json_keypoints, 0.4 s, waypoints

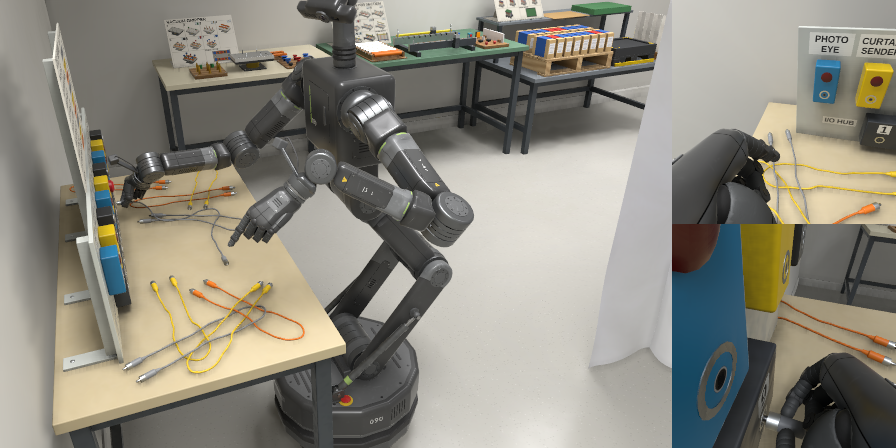R 636 -322 45, 51 -5 -86, -9 -100 0, 2, tips 14 34 106, 18 57 108, 6 45 63, -10 43 56, -22 42 50. L 369 354 238, 28 -49 -83, -87 -50 0, 72, tips 15 12 123, 15 -106 124, 6 -44 74, -10 -40 66, -21 -39 59. Base. Camera 607 1485 880, -32 -82 -48, -93 37 -2
{"right": {"points": [574.5, -315.9, 148.2, 636.6, -310.9, 45.1, 634.5, -332.6, 45.1], "thumb": [13.9, 34.5, 105.8], "index": [18.4, 57.3, 108.2], "middle": [6.3, 45.2, 62.8], "ring": [-10.0, 43.2, 55.7], "little": [-21.9, 42.1, 50.5]}, "left": {"points": [336.2, 411.9, 337.1, 329.6, 330.7, 237.7, 409.2, 376.5, 237.5], "thumb": [15.1, 12.3, 123.0], "index": [15.4, -105.5, 123.8], "middle": [6.1, -43.5, 74.3], "ring": [-9.7, -39.9, 65.9], "little": [-21.0, -39.2, 59.5]}, "base": [0.0, 0.0, 0.000]}

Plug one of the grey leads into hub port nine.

{"right": {"points": [580.6, -316.9, 150.1, 643.2, -312.6, 47.4, 641.4, -332.5, 47.4], "thumb": [19.2, 51.0, 97.2], "index": [21.8, 40.7, 96.6], "middle": [6.3, 45.2, 62.9], "ring": [-10.1, 43.4, 55.5], "little": [-21.4, 41.6, 50.4]}, "left": {"points": [337.1, 411.6, 337.0, 330.5, 330.5, 237.7, 409.7, 376.1, 237.3], "thumb": [15.0, 11.9, 123.1], "index": [15.6, -105.6, 124.2], "middle": [6.2, -43.5, 74.2], "ring": [-9.7, -40.0, 65.6], "little": [-20.7, -39.2, 59.5]}, "base": [0.2, 0.0, 0.000]}
